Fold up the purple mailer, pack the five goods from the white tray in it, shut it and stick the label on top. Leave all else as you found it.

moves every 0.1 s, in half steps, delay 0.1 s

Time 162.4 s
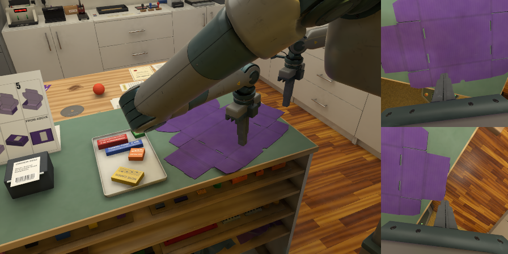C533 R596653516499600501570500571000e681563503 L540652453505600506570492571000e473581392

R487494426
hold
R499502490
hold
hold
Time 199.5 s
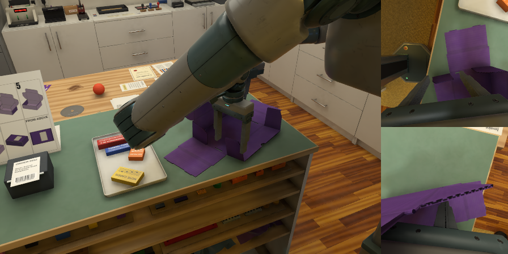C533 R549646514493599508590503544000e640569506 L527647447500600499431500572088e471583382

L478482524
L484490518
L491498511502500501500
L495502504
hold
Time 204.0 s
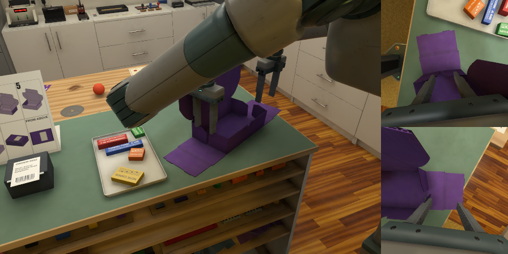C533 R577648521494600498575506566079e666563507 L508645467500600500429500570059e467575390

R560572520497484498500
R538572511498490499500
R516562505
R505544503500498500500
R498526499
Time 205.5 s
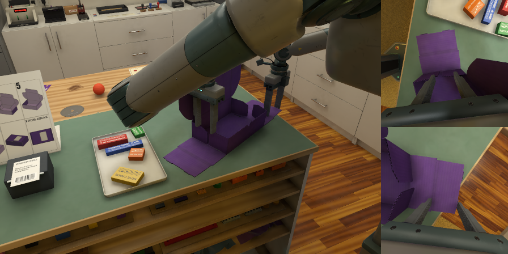C533 R584663522496600496570506571082e668567505 L509645467500600500429500570059e467575390

R491490492
R491486492e468508502
R491484492
R490482489
R488478488
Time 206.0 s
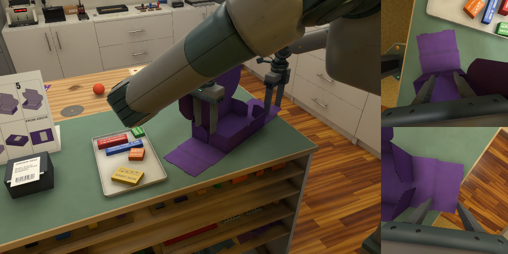C533 R583660522496600496570506571082e668566505 L509645467500600500429500570059e467575390

R485474486
R484470483499498502488
R479464477
R475460473497498501473
R474458474
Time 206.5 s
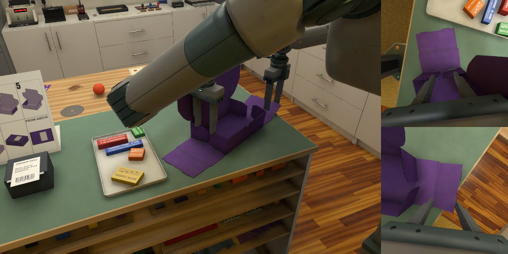C533 R581652520496600496570505572046e668564506 L508645467500600500429500570060e467575390

R474464477498500503470
R479492480500500500500
R484524481502500497492
R490536487506500494500
R491532488506498494500
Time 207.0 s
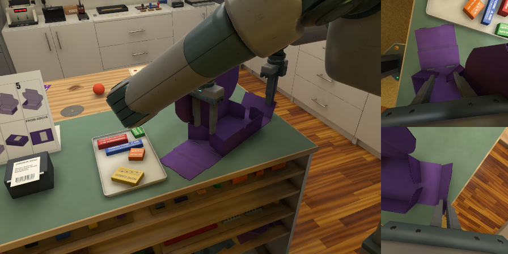C533 R578650518498600498570503571013e665564507 L508645467499600500429499570060e467575390

R494526487505498496500
hold
R500518493
R501518494501500498506
hold
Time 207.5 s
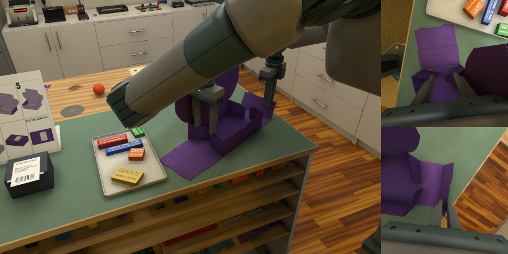C533 R577652517499600500570500572014e663565507 L508645467499600501429499570061e467575390

hold
hold
hold
R501508491499500497514 L507522493
R501500491499502497504 L506524490
R494486491500502500500 L506526490
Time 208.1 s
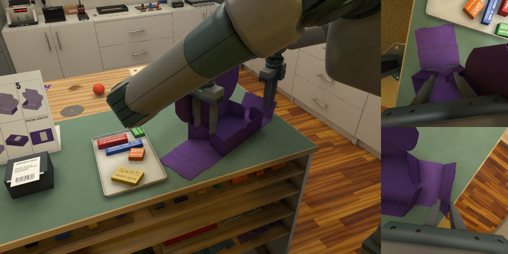C533 R577653517500600500570500572028e662565507 L508645467499600501429499570060e467575390

R491486488500502500494
R486492484
R483494482500500500494
R484498483
R486500484500500500489
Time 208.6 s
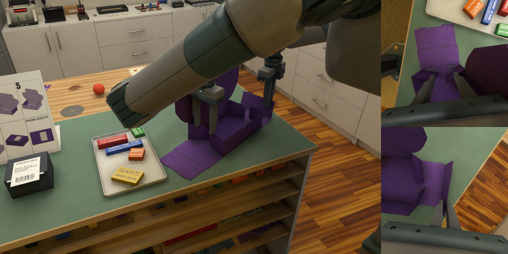C533 R575650514500600500570500571011e661565507 L508646467499600501429498570060e467575390

R490506489
R498510496
hold
hold
hold
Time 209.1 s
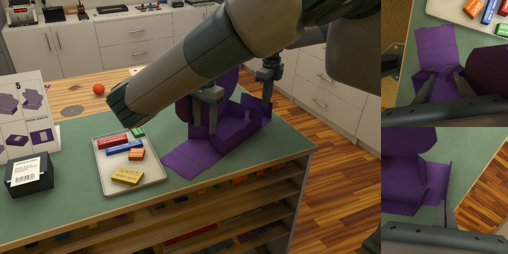C533 R574651513500600500570500571002e659566507 L508646467499600501429498570060e467575390

R498486496
R497468493
R493454489
R489452487500500500500
R484454481
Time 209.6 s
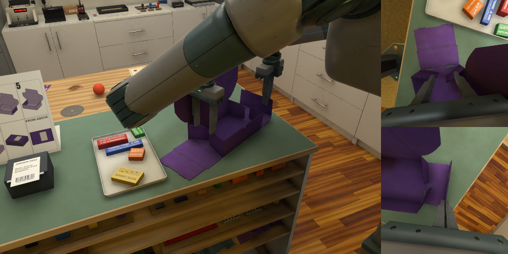C533 R573645512500600500570500571002e659564508 L508645467499600502429498570062e467575389

R479456477
R471456471
R462458463 L511528490494502494506
R458464458
R453470455e438510497
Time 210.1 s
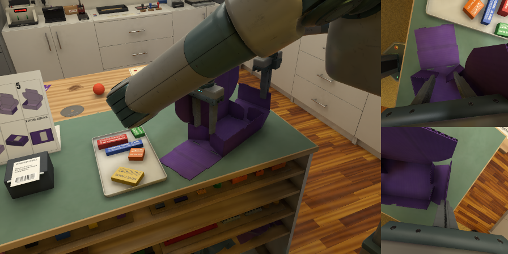C533 R568635506501600501570498571002e654561510 L508645467499600501429499570059e467575390

R450482448
R446492446498500503516
R458502458
hold
hold
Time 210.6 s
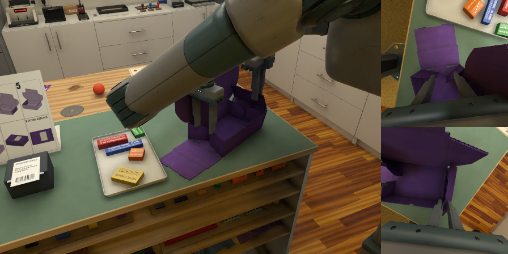C533 R559633498501600501570499571019e645564509 L508645467500600501429499570059e467575390

R500498496
R504482500
R509464505
R523450519
R541448532500500500490
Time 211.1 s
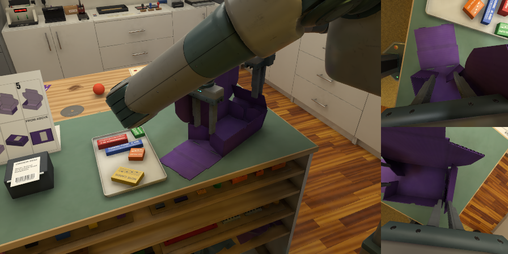C533 R560628499500600501570500571019e646561510 L508645467500600501429499570059e467575390

R562464552497500501500
R579486567496500502488
R588514575492500505500
R588534578494500506500
R578556564494500506500
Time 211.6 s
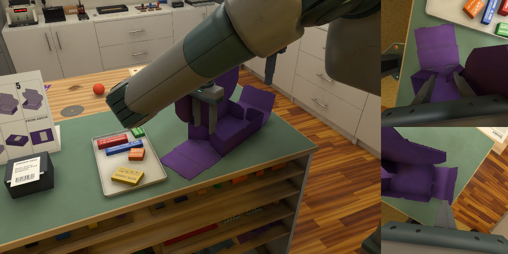C533 R576625513497600497570504571000e665555511 L508645467500600501429499570059e467575390

R562566552495500504500
R538554530
R519530514
R506510501502500501500
R499502497
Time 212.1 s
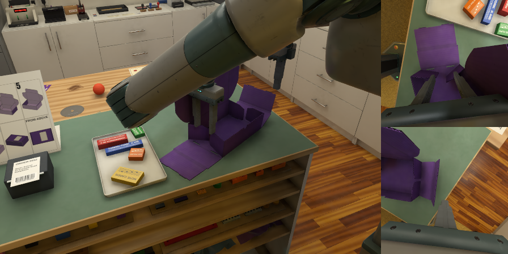C533 R585634520495600495570507571000e674556509 L508645467500600501429499570059e467575390

hold
hold
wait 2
R497502501
hold
hold
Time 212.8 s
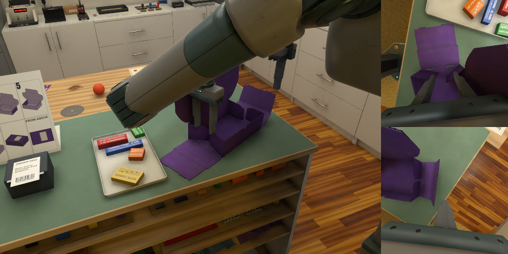C533 R584634520495600495570507571000e674556509 L508645467500600501428499570059e467575390

hold
hold
R493530489 L507528488
R488562481500500500514 L507530488
R486594477496500502509
R486602480494500506513 L507530488495502497500
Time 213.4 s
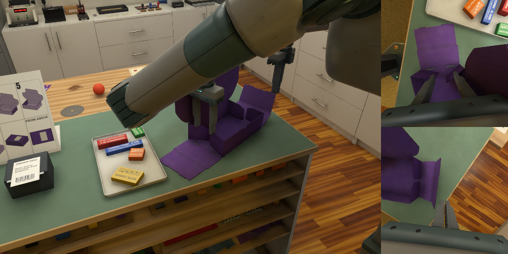C533 R583642518495600495570508571013e672560508 L508646467499600501428499570059e467575390

R477570469492500509500
R463526456491500511510
R460488454488500512500
R462472458488500512513
R462470458487500513500
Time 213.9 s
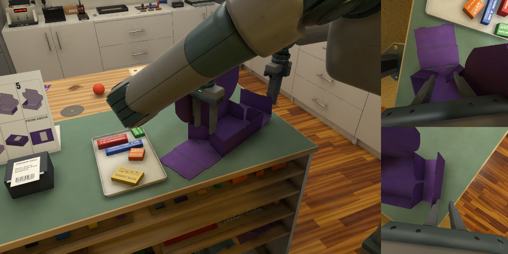C533 R577648512488598488569517570038e670564506 L508646467499600502428498570059e467575390

R466474463488500512512
R466482463488500512500 L507530488
R465488462488500512500
R460490459e455524496 L507530488
R454490453
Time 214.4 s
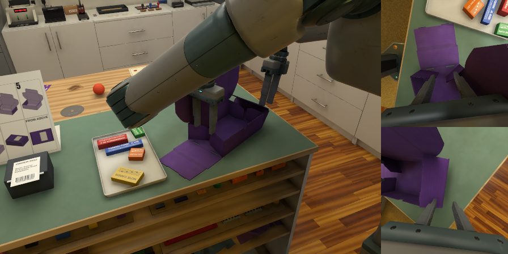C533 R570643504480596480568528568050e669565505 L508646467499600502428498570059e467575390

R449494450496498502500
R449500450496500502508
R451510454
R457520459499500502509
R469528467503500499500
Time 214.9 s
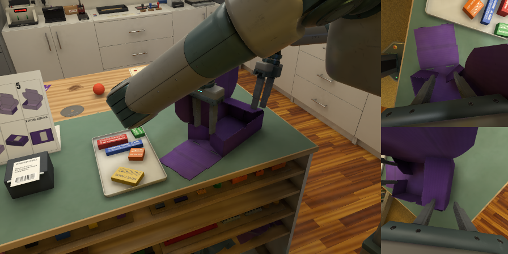C533 R560643495478595478567531567060e661570504 L508646468499600502428498570059e467575390

R482532480504500498500
R495534490507500493500
R501534498511500490483
R505528503513500487500
R507522507517500484480
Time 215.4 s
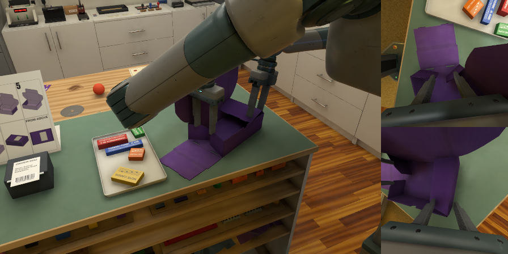C533 R557649493483597483568524569044e656573503 L508646468499600502428498570059e467575390

R507528507519500481500
R505536503520500479495
R503546502520500479500
R503548499519500481487
R507538504514500485500
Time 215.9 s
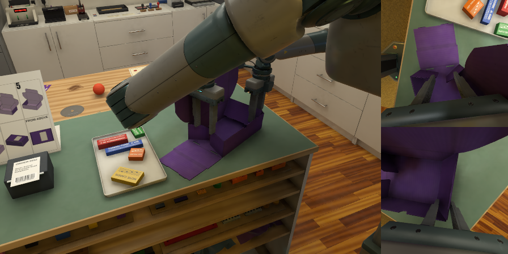C533 R559655494496600496570505571026e647574502 L508646468499600502429498570059e467575390

R506532501510500492490
R510526504502500497490
R508522502500500500490
R509520501500500500491
R506516499500500500492
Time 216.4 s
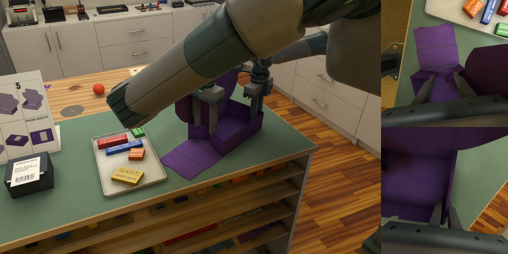C533 R560658495500600500570500571014e645575502 L508646468499600502429498570059e467575390

R504514498500500500493
R502514497498500499494
R503514495498500499495
R501514494498500499495
R501512494500500500495
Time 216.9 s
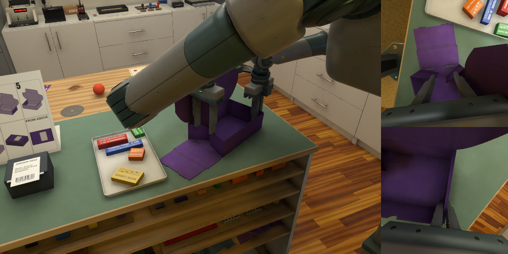C533 R560658496500600500570500571009e646575502 L508646468499600502429498570059e467575390

hold
hold
R501512494
hold
hold
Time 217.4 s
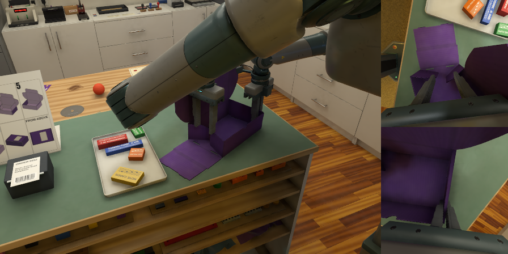C533 R560658496500600501570500571008e646575502 L508646468499600502429498570059e467575390

L507524488
L507516485
L500516477
L491514464
L482514454
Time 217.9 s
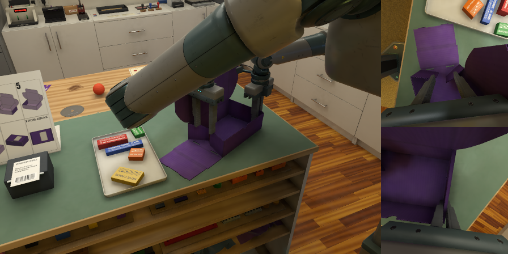C533 R560658496500600501570500571008e646575502 L507645467500600502429499570057e466575388

L475514449
L473516448
L473512453
L482496461
L492480474497502498491
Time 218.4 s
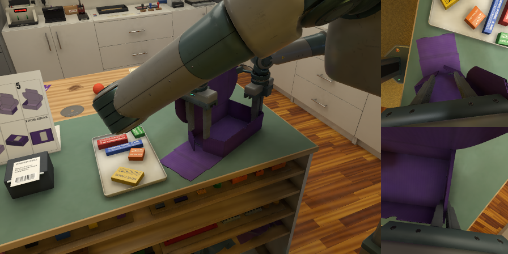C533 R560658495500600501569500572009e646575502 L501645458500600500429500571060e462573380

L517472503503514499500
L541472530509528501483
L559480546513540501500
L565482551516544501492
L565482554516544501500
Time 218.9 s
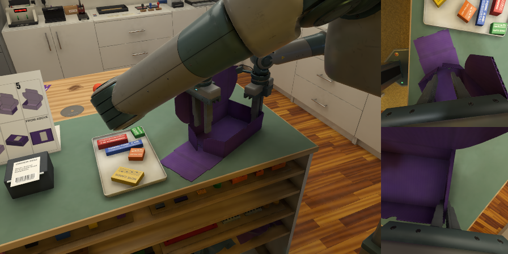C533 R560658495500600501570500572009e646575502 L509640463501600507444495583035e462572385

L564482553516544501493
L560486551516544501500
L551490550519544500497
L540494546519544500500
L531500540517544499496
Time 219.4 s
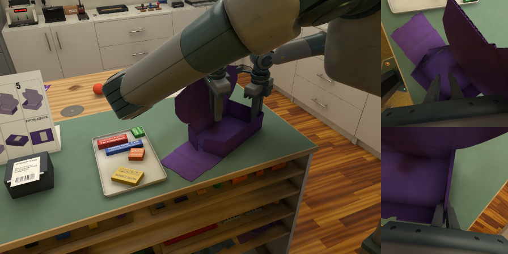C533 R560658495500600501570500572008e646575502 L520636475505598518474484595025e466571393

L525502539517544499500
L524504538517544499496
L525504539519544500500
L526504537519544500497
L526504537518544502500
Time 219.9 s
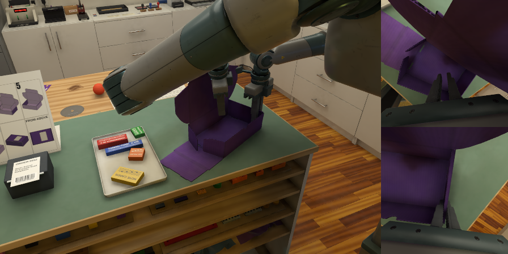C533 R560658495500600501570500572008e646575502 L525637484513595528505471596014e466569395

L526502537516544501496
L526502537516544501500
L525500536517542499500
L526502535519544500500
L524502534519544500496
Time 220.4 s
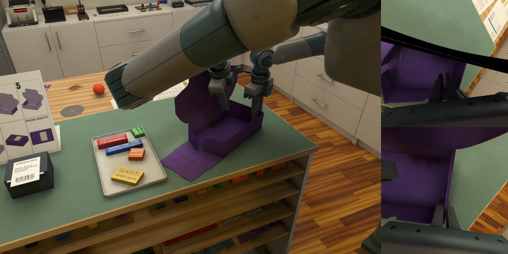C533 R560658495500600501570500572009e646575502 L531637492523591534535460585010e466568398

L527502533518544502500
L526502537516542501495
L537508544514538499500
L544516551512534500500
L556528558509522501500
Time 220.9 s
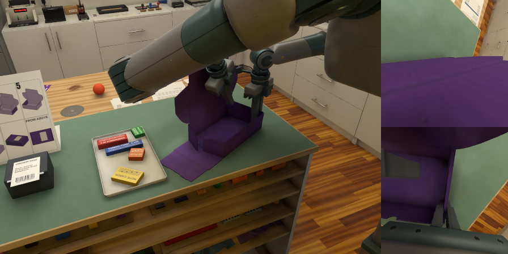C533 R560658495500600500570500572009e646575502 L537638501533587536558451565000e469566404

R502512497500502500507 L559534560
R502510497 L547534543
L526528518
L507524500500500500500
L500524493
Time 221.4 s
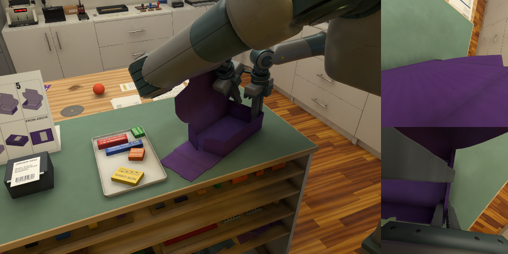C533 R560658495500600500570500571009e646575502 L545643510535586537561449561000e477569412

L499532490
R502508497498502499514 L499538490
L499542490
R501506498500502500494 L497544489
L496546488
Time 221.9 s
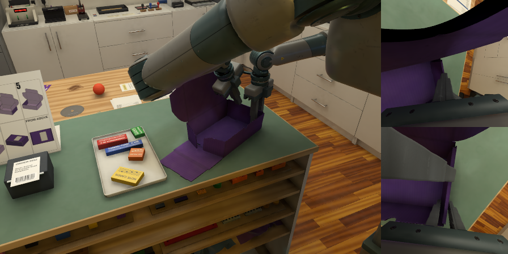C533 R560659495500600500571500571017e645575501 L545643510536585538560447560000e477570411

L497546486
hold
hold
hold
L497546489
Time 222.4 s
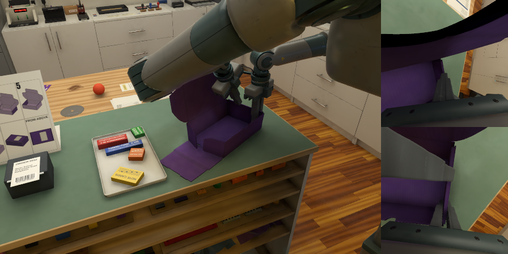C533 R560659495500600500571500571011e645575501 L545643510537584539560447559000e476570410

hold
hold
hold
hold
hold
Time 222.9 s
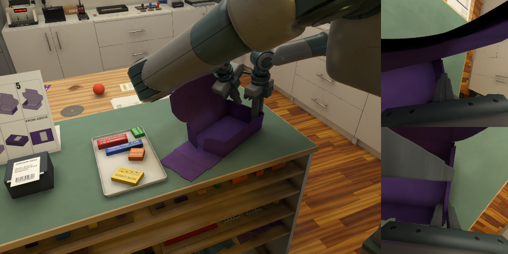C533 R560659495500600500571500571011e645575501 L545643510537585539560447559000e476570410

L497544489
hold
R500502500500500500497
L497546489
R498500499 L496548488
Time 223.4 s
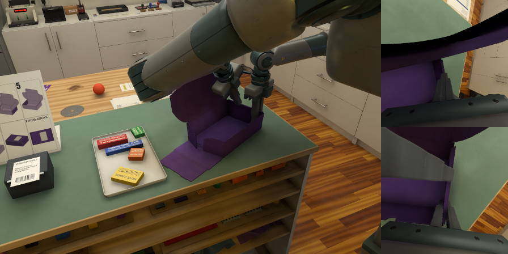C533 R560659495500600500570500571010e645575501 L545643510537585539560447559000e476570410

L496550488
hold
L496552488
hold
hold
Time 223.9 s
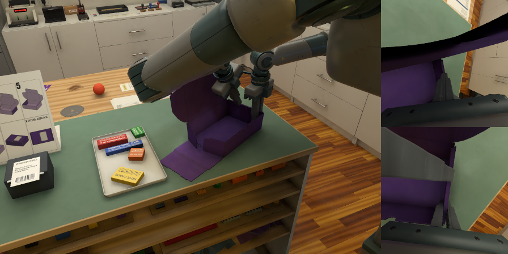C533 R560659495500600500570500571010e645575501 L545643510537584539560446559000e476570410

L494554487
L494556487
L494558487
R498500499500500500503 L495560485
L495562485
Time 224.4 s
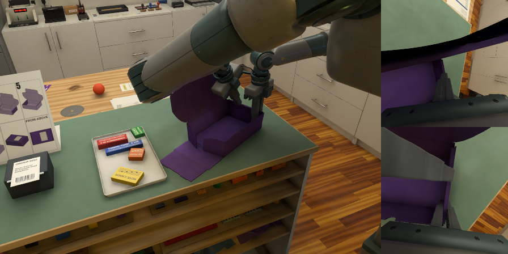C533 R560659495500600500570500571013e645575501 L545644510538584539560446559000e476571409

R502502501500500500497
hold
L495562485
hold
hold
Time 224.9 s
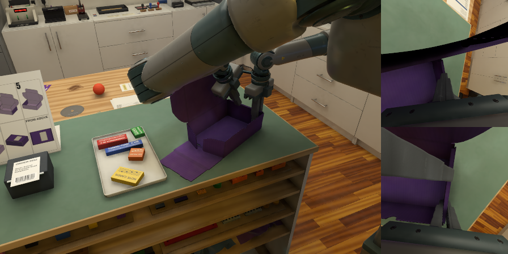C533 R560659495500600501570500571010e645575502 L545644510538584540560445559000e476571409

hold
hold
hold
hold
hold
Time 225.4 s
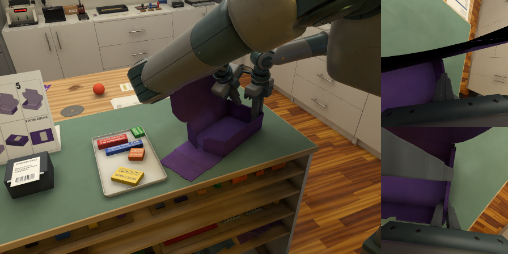C533 R560659495500600501570500571010e645575502 L545644510538584540560445559000e476571409

hold
hold
hold
R500504500498500499495
R500504500498500499495 L495560485
